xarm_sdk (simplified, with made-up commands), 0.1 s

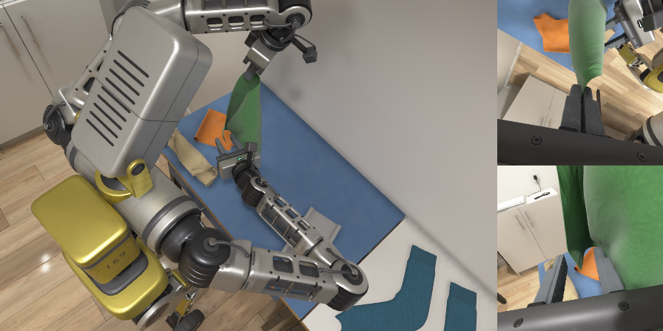R 353 10 982, 40 89 -24, 91 -41 0, 35. L 401 -4 1221, -8 30 -95, -97 -26 0, 2. Base. Camera -84 -361 1789, 45 28 -85, 67 -73 11
right.set_servo_cartesian([352.7, 9.8, 982.4, 179.6, -76.1, 66.3])
right.set_gripper_position(269)
left.set_servo_cartesian([401.5, -4.5, 1221.4, -180.0, 18.0, -75.1])
left.set_gripper_position(14)
base.move(0.0, 0.0, 0.0)

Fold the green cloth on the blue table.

right.set_servo_cartesian([352.9, 9.9, 983.2, 179.6, -76.1, 66.3])
left.set_servo_cartesian([401.7, -4.1, 1221.3, -180.0, 17.9, -75.2])
left.set_gripper_position(23)
base.move(0.1, 0.0, 0.0)
